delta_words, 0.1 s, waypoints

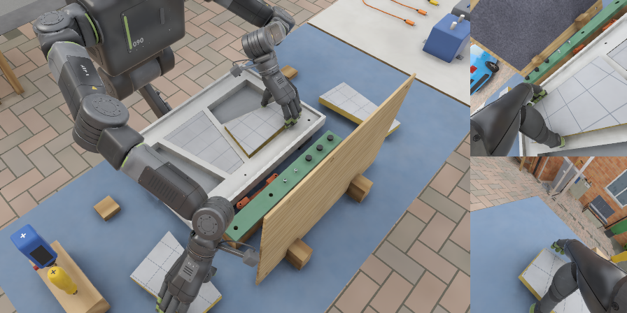R -89 864 259, 0 100 0, -56 0 -83, 96, tips 16 -21 118, 21 115 119, 4 115 120, -13 115 116, -28 113 96. L 124 843 789, 1 100 0, -68 1 73, 85, tips 15 5 125, 21 -95 125, 4 -95 125, -12 -95 121, -28 -91 108. Base. Camera 904, 0 80 60, 100 0 0

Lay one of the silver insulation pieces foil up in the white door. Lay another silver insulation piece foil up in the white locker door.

R right 0 tipaway 0t500504503i500494503m500496503r500496503l500496503 L right 0 tipaway 0 close 15t500495501i500503501m500502500r500501500l500500501
